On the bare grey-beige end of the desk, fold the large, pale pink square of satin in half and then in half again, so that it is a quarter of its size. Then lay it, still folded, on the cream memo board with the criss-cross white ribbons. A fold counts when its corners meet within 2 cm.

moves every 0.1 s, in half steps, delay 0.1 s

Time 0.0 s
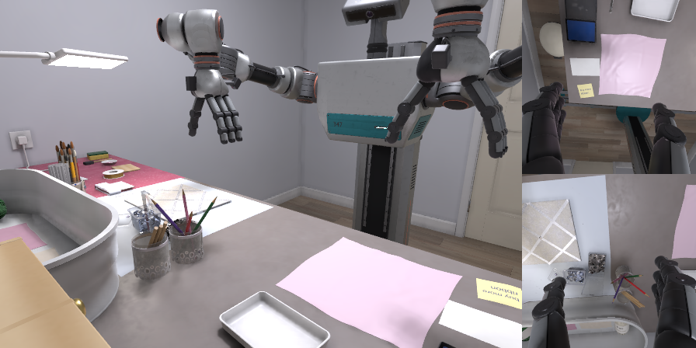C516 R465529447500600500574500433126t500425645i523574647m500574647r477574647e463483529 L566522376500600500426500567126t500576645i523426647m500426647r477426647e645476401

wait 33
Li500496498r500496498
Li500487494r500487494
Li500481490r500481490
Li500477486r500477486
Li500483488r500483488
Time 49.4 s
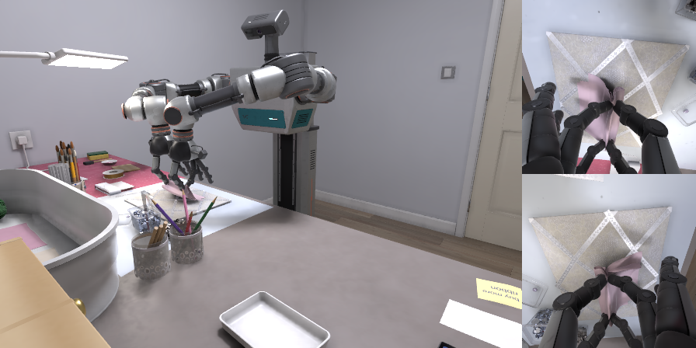C516 R415579509508600496567498575000t500489645i523584643m500506646r477577645e386512589 L433579493496600507434503425000t500514645i523418644m500497646r477423645e515499482

R485536484 L483536482
R490528492 L492526491
R496520498 L499520498
R500510500
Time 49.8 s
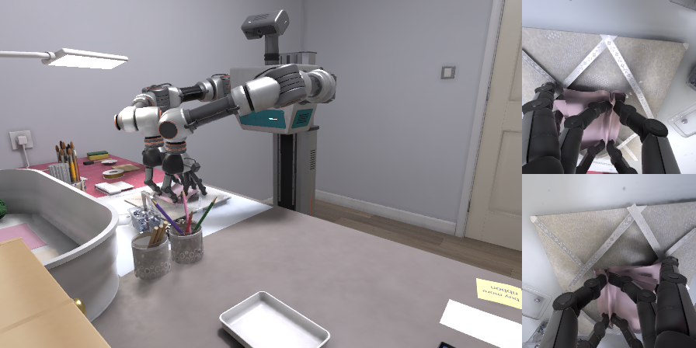C516 R412586506508600496567498574000t500489645i523584643m500506646r477577645e388515588 L430586489495600507434502425000t500514645i523418644m500497646r477423645e512503482

hold
hold
R500502500
hold
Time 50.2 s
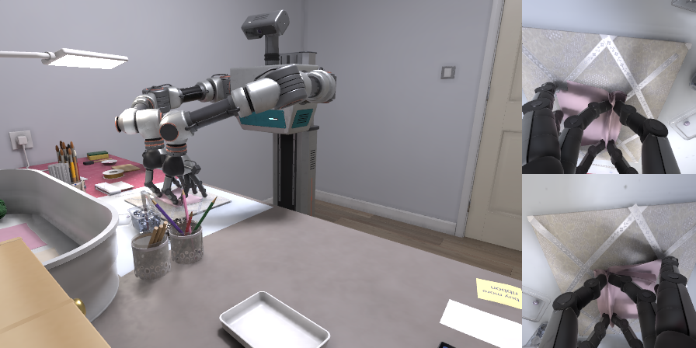C516 R412586506507600495567499574000t500489645i523584643m500506646r477577645e388515588 L431586489495600507434502425000t500514645i523418644m500497646r477423645e513503482

hold
hold
hold
hold
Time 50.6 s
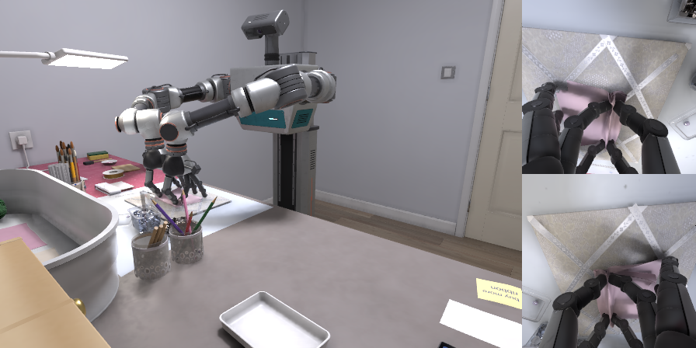C516 R412586506507600495567499574000t500489645i523584643m500506646r477577645e388515588 L431586489495600507434502425000t500514645i523418644m500497646r477423645e513503482

hold
hold
Lt500473485i500500499m500535473r500499500
Lt500482491i500494496m500523485r500492496
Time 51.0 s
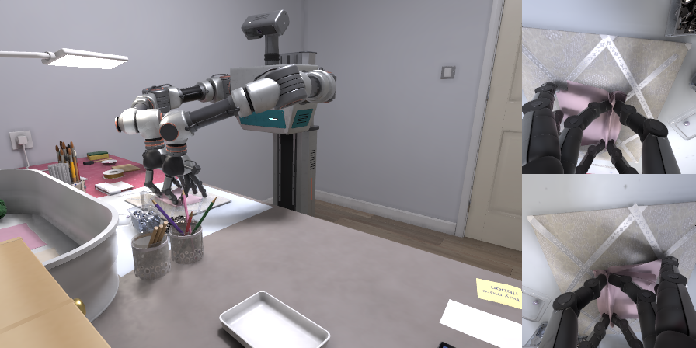C516 R412586506507600495567499574000t500489645i523584643m500506646r477577645e388515588 L431586489495600507434502425000t500514645i523418644m500497646r477423645e513503482

L500502500t500499498i500488492m500498497r500486492
Lt500509500i500484490m500481501r500482489
Lt500512500i500485489m500479501r500485490
Lt500513501i500490492m500481502r500490493
